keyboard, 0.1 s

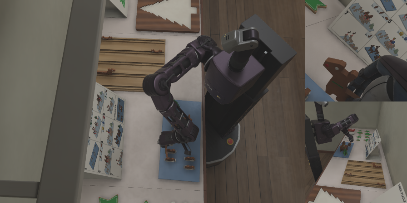R 68 1380 323, 1 100 0, -100 1 1, 4, tips 12 30 104, 20 46 105, 5 47 105, -8 36 47, -19 35 43. Base. Camera 1485, 0 93 37, 100 0 0

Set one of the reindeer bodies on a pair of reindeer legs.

> d7 f4 s10 e2 x4 little 1 -1 2
